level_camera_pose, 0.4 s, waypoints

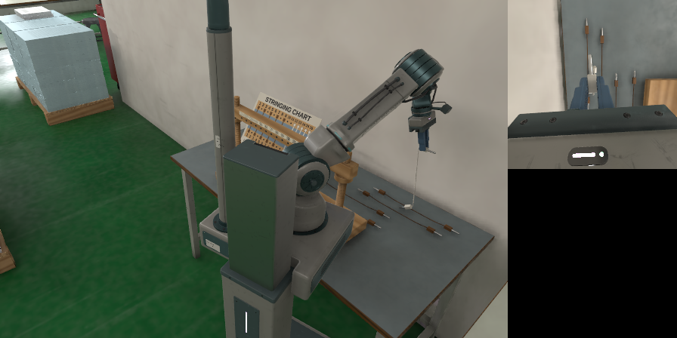R 619 672 1166, 21 95 -22, -72 0 -69, 13. Base. Camera 977, 0 55 83, 100 0 0
R655668541521595478428500431013 B500500500

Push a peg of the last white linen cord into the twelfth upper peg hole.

R653659538522595479431499427000
